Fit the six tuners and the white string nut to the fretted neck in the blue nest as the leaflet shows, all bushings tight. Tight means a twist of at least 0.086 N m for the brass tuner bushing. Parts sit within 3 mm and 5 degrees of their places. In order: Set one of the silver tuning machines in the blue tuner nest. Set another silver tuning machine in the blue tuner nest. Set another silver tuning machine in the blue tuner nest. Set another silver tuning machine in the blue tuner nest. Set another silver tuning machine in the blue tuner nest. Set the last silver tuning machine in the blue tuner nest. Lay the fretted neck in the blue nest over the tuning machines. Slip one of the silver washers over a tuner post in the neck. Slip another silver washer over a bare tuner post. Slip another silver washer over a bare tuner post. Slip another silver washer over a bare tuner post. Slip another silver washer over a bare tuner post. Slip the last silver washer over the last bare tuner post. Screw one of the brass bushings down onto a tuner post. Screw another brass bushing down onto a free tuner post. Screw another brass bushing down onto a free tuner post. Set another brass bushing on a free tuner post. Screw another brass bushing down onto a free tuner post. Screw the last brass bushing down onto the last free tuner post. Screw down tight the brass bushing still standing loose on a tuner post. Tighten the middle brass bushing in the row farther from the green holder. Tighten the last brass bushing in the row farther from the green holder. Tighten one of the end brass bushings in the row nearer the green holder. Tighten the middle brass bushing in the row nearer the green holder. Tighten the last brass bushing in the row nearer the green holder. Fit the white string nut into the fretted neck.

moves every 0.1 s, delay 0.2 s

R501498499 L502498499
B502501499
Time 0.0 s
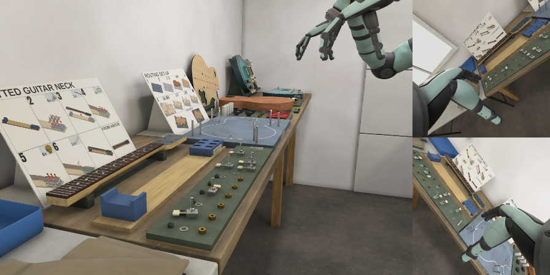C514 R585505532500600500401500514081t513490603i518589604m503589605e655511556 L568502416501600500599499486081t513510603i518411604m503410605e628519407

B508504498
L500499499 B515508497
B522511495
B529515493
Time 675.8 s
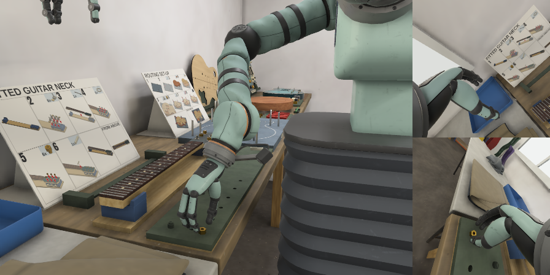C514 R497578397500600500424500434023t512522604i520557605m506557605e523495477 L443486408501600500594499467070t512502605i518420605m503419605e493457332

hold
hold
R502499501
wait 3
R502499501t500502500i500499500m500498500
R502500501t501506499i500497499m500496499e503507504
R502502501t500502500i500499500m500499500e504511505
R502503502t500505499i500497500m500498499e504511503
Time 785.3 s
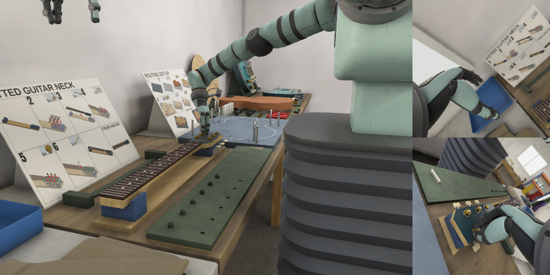C514 R498569553501600500500500400001t513533603i521546605m505546604e546488541 L443486408501600500594499467070t512502605i518420605m503419605e493457332

R502498499499549501500t501509498i498495499m500497499
R501498498499549500500t501507498i499496499
R501498498500549500500t501503499i499497499m501500500
R500498498500549501500t500502499i500498499
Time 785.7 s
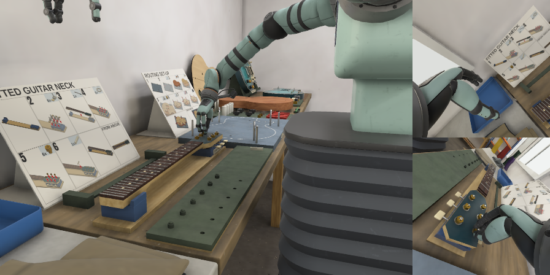C514 R498569553500600499435500424000t513534604i520545605m505545604e562476553 L444486409501600500594499467070t512502605i518420605m503419605e493457332

R500498499500549501500t500501500
R500498499500549500500t500499500i500501500m500502501
R500498499500548500500i500502501
R500498500500548501500t501500500
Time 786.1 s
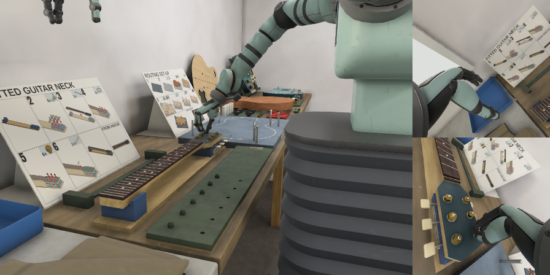C514 R498569553500600499400500490001t512531604i520544604m506545604e567467556 L443486409501600500594499467070t512502605i518420605m503419605e493457332

R501498500500549500500
R501499499500549500500t501503499i500498499
R501499499500548500500m500499500
R501499499500547499500t502503500m500499500e474507487
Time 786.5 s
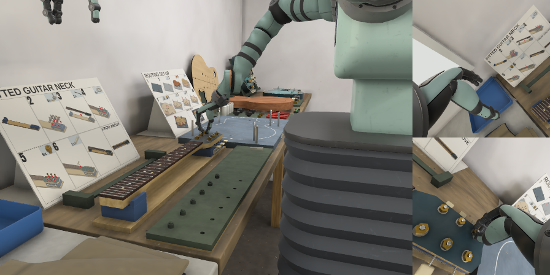C514 R498569553498600499426499568004t511530604i520546605m505547605e562466554 L443486409501600500594499467070t512502605i518420605m503419605e493457332

R500499499501539499500t503504500e478510488
R500499499501529499500t503506499i499497499m500498499e487512492
R500499499500516500500t503505499i499498500
R501500499500505500500t502504499m500499500
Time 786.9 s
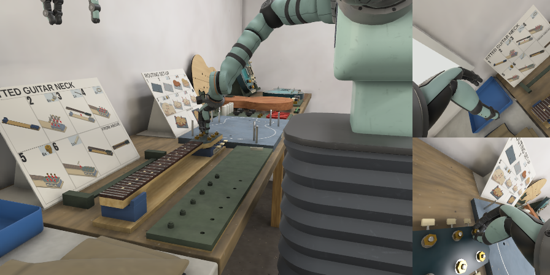C514 R498569554499600500468500595003t511530605i520545605m505547605e554470550 L443486408501600500594499467070t512502605i518420605m503419605e493457332

Rt501503499
Rt500502500i500499500
Rt500501500m500499500
Rt500501500i500499500
Rt500500499i500501500m500501500
Rt500499500i500502500m500502500
Rt500498500i500503500m500503500
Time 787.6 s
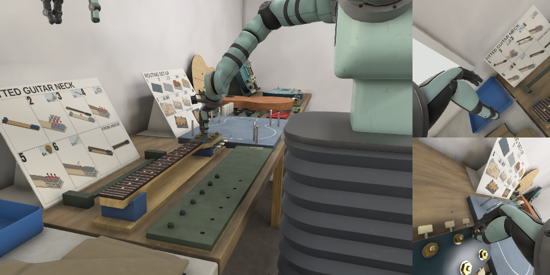C514 R498569553499600500472500596004t512530605i520545606m506548605e554471549 L443486408501600500594499467070t512502605i518420605m503419605e493457332

Rt500497500i500503500m500504500
Rt500494500i500507500m500507501
Rt501494500i500508500m500510501
Rm500506500
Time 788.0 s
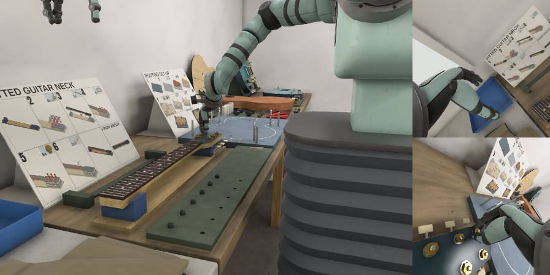C514 R498569553499600500472500596009t512528605i520548606m505550605e554471549 L443486408501600500594499467070t512502605i518420605m503419605e493457332

Rm500502500
hold
Rm500499500
hold
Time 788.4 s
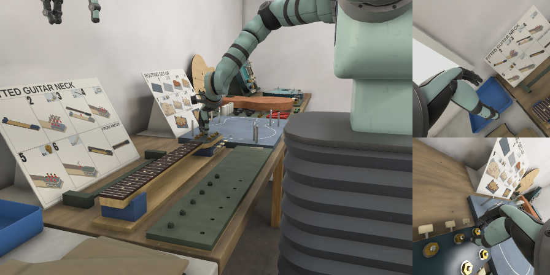C514 R498569553499600500472500596021t513523605i520556606m505556605e554471549 L443486408501600500594499467070t512502605i518420605m503419605e493457332

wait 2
R501498500500499500500
R501498500500493500500
R501499500501485500500
R501499500500482500500
R501499500500480500500
R502499500500474500500
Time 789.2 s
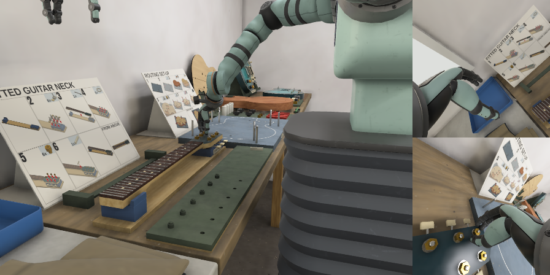C514 R498569553499600500458499591021t513523605i520556606m505556605e557470551 L443486408501600500594499467070t512502605i518420605m503419605e493457332

R502498500500468501500e516494508
R501498499500465501500
R501499499499465500500
R502499500499465500500
